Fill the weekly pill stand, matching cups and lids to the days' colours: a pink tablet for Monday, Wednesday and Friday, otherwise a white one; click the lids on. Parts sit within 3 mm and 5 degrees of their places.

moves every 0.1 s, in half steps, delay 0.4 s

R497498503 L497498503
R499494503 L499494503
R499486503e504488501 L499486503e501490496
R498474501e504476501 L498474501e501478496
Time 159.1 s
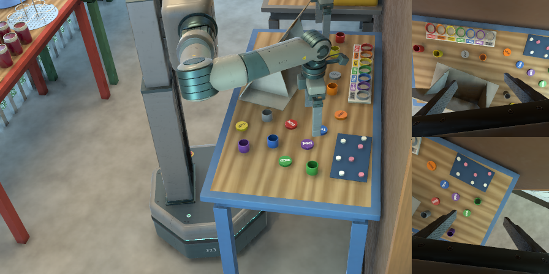C541 R550777566500600500501500400128e469707539 L575771679500600500501500400128e569724761

R496460501e504462499 L496460501e501464497
R496448501e504450499 L496448501e501452497
R497434503e504440501 L497436503e499442498
R497426503e503434503 L497428503e499436496
R497430503e503436503 L499430503e499438496
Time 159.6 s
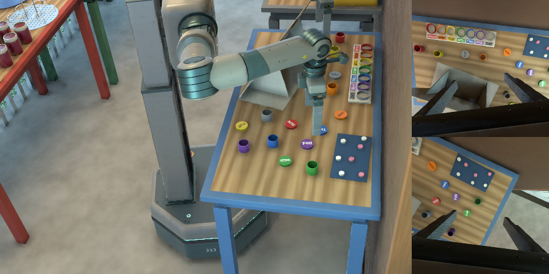C541 R550776566500600500501500400128e469705539 L575770679500600500501500400128e569723761

R497434503e503440501 L499436503e499442496
R497442503e504444501 L499444503e501446496
R498442501e504444501 L497444503e501446497
R498442501e504444501 L497442503e501446497
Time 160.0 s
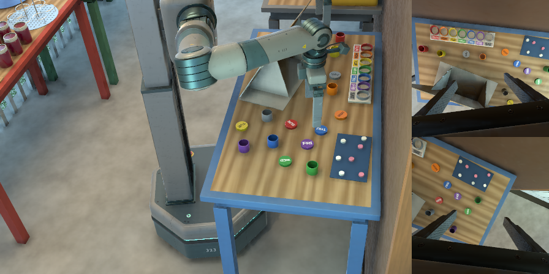C541 R550766566500600500500500400128e469697539 L575761679500600500501500400128e569714761

R496442501e504444501 L497442503e501446497
R497442503e504444501 L497442503e501446496
R497444503e504446501 L498444501e501448496
R497446503e504448501 L498448501e501450496
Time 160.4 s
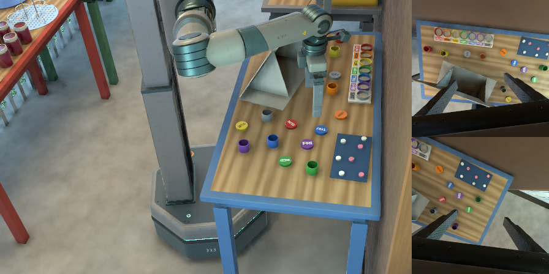C541 R550757566500600500500500400128e469687539 L575751679500600500501500400128e569704761

R497446503e504448501 L498448501e501450496
R497446503e504448501 L497446503e501450497
R497446503e504448499 L497446503e501450497
R497442503e504446499 L497442503e501446497
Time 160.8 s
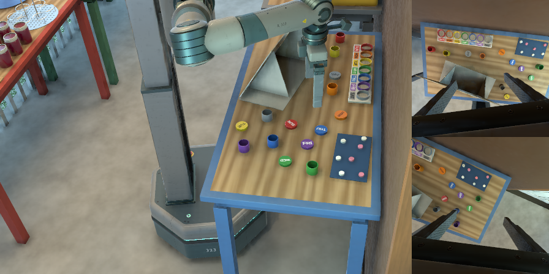C541 R550748566500600500500500400128e469678539 L575742679500600500501500400128e569696761

R496442501e504444499 L497442503e501446497
R498442501e504442501 L497442503e501444497
R498446501e506446500 L497446503e501448497
R497454503e506450498 L499456503e501454497
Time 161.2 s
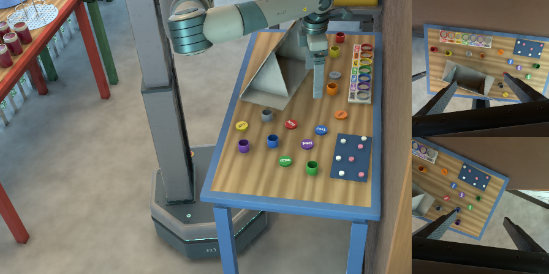C541 R550740566500600500501500400128e469670539 L575734679500600500501500400128e569687761

R497466503e506464498 L499468503e501466497
hold
hold
hold
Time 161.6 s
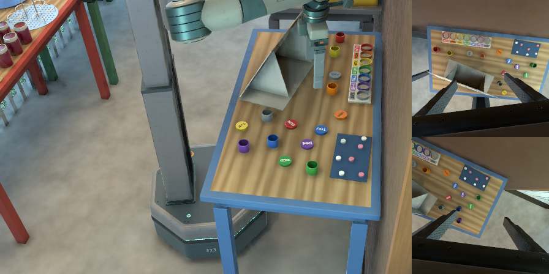C541 R550731566500600500501500400128e469661539 L575725679500600500501500400128e569678761

hold
B500500499
B501499493
B501497483
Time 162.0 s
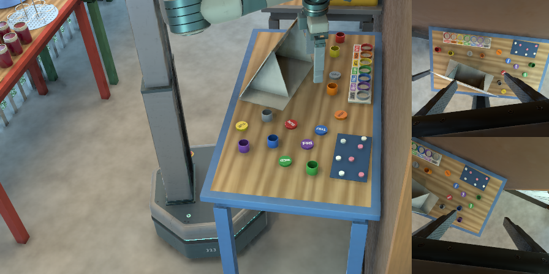C541 R550727566500600500501500400128e469657539 L575722679500600500501500400128e569674761

B502496472
B503494461
B504493451
B504491444
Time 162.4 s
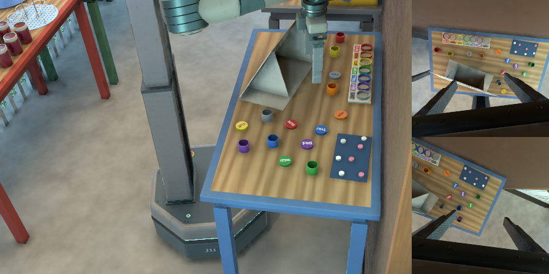C541 R548727565500600500499500400128e467657538 L575721677500600500499500400128e570674760

B504490437
B505489430
B505489425
B505489423
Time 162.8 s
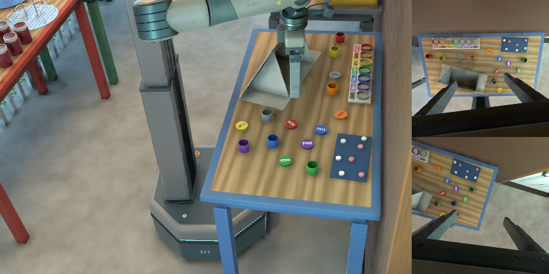C541 R531727549500600500486500401128e450657534 L573721657500600500486500401128e577674743

B505488422
B505488421
B505488423
B505489427
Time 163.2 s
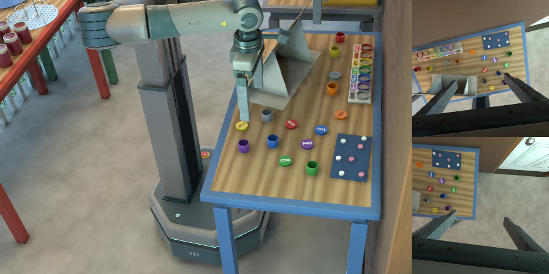C541 R499727530500600500465500406128e418657533 L563721626500600500465500406128e585674711

B505490432
B505491438
B504492446
B503493454
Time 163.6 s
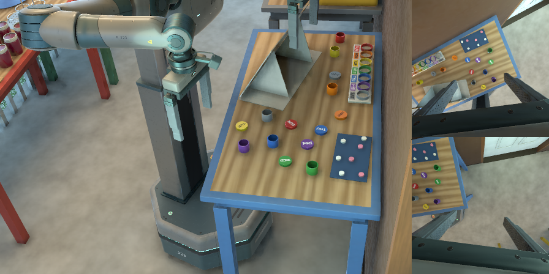C541 R465727518500600500447500415128e381657539 L547721599500600501447500415128e586674672

B503494464
B502496474
B501498485
hold
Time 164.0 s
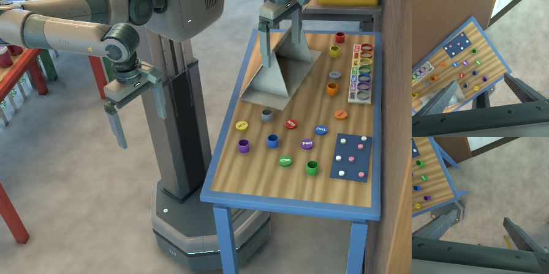C541 R429727514500600500430500428128e354657550 L526721576500600501430500428128e581674642

hold
hold
hold
hold
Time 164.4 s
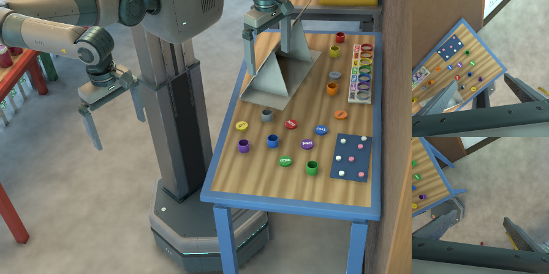C541 R417727514500600500426500433128e343657556 L518721569500600501426500433128e576674629

E501500
E514495
L502498505 E541487
E570477
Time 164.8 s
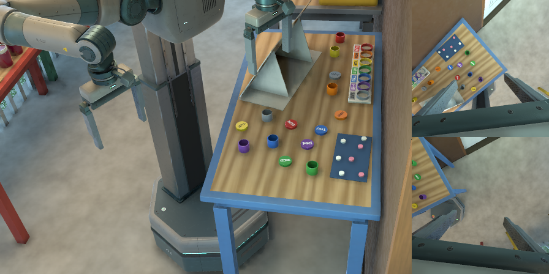C541 R418727514500600500426500433128e343657556 L519721570500600500426500433128e576674629

E588472
E584473
E559481
hold
